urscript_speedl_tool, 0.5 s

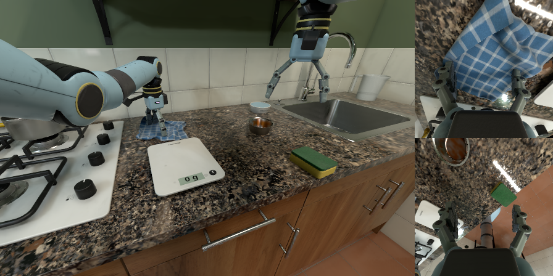R 228 119 431, 0 100 0, 91 0 -41, 104. L -196 286 590, -2 100 3, 58 3 -82, 104. Head 24 29. Camera 289, 0 48 88, 100 0 0

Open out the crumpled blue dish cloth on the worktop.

speedl(in_tool([0.000, -0.001, 0.000, 0.00, 0.00, 0.00]), a=5) # right
rq_move(0) # right
speedl(in_tool([0.000, -0.027, -0.015, -0.01, 0.00, 0.00]), a=5) # left
rq_move(0) # left
set_head([0.00, 0.00])
